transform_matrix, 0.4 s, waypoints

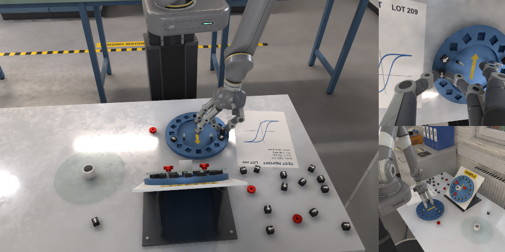R 356 119 784, 4 -11 -99, -17 -98 11, 12, tips 0 -19 176, 30 95 176, 0 16 177, -30 95 176. Base. Camera 1176 -184 1600, -71 15 -69, 20 98 1
matrix: 0.985 -0.166 0.041 0.356 -0.161 -0.980 -0.114 0.119 0.059 0.106 -0.993 0.784; gripper: 0.012; thumb: 0.000 -0.019 0.176; index: 0.030 0.095 0.176; middle: 0.000 0.016 0.177; ring: -0.030 0.095 0.176
base: 0.000 0.000 0.000

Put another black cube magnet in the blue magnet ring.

matrix: 0.985 -0.166 0.040 0.354 -0.161 -0.981 -0.113 0.121 0.058 0.105 -0.993 0.783; gripper: 0.000; thumb: 0.000 -0.011 0.173; middle: 0.000 0.005 0.173
